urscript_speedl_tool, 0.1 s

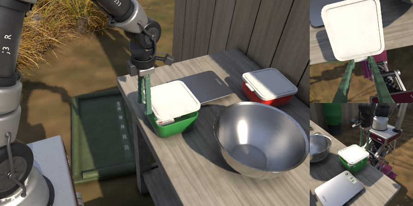R -31 595 629, 0 100 0, 40 0 -92, 42. Camera 710, 0 68 73, 100 0 0

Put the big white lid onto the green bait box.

speedl(in_tool([0.016, -0.015, 0.040, -0.17, -0.28, 0.04]), a=5)
rq_move(168)
